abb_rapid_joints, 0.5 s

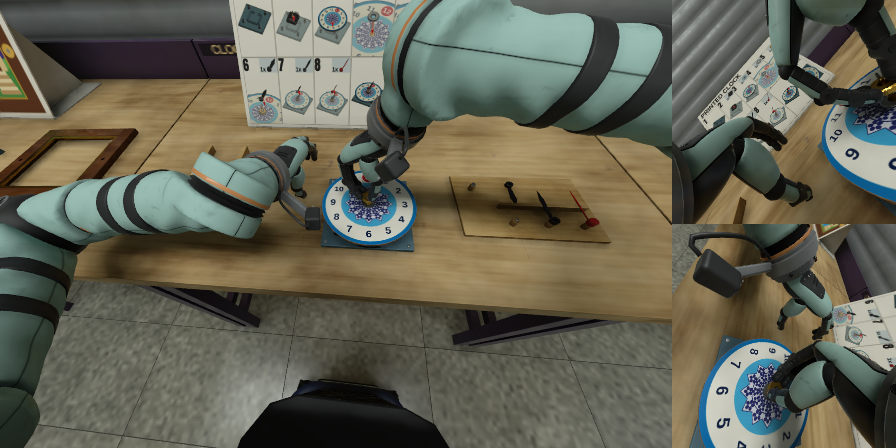R joints 114 50 -68 108 116 -91 57, 509 -4 55, -11 -21 -97, 56 79 -24, 9, tips 13 28 104, 19 48 104, 5 51 105. L joints 82 59 -50 136 63 -111 112, 561 102 39, 40 -5 -91, -91 13 -40, 60, tips 13 -3 104, 18 -75 105, 4 -75 105. Torso joints 80. Base. Camera 271 10 331, 54 8 -84, 10 -99 -4
T_ROB_R: MoveAbsJ [113.6,49.9,-67.5,108.5,115.6,-91.4,57.4], vmax, fine, tool0;
T_ROB_R: g_MoveTo 8.7;
T_ROB_R: Set_thumb [12.7,27.8,104.1];
T_ROB_R: Set_index [19.3,47.6,104.3];
T_ROB_R: Set_middle [4.9,50.6,105.0];
T_ROB_L: MoveAbsJ [81.6,58.9,-49.5,135.6,63.2,-110.9,111.6], vmax, fine, tool0;
T_ROB_L: g_MoveTo 59.6;
T_ROB_L: Set_thumb [12.7,-3.2,104.4];
T_ROB_L: Set_index [17.6,-75.5,105.1];
T_ROB_L: Set_middle [3.7,-75.3,105.0];
Set_torso [80.1];
Set_base [0.0,0.0,0.0];

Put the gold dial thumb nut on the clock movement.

T_ROB_R: MoveAbsJ [112.8,49.9,-67.7,109.1,114.6,-90.9,57.5], vmax, fine, tool0;
T_ROB_R: g_MoveTo 0.2;
T_ROB_R: Set_thumb [14.6,43.8,97.0];
T_ROB_R: Set_index [18.4,44.1,103.0];
T_ROB_R: Set_middle [5.1,42.8,101.9];
T_ROB_L: g_MoveTo 59.8;
T_ROB_L: Set_thumb [12.7,-3.2,104.3];
T_ROB_L: Set_index [18.4,-75.9,105.1];
T_ROB_L: Set_middle [3.7,-74.4,105.0];
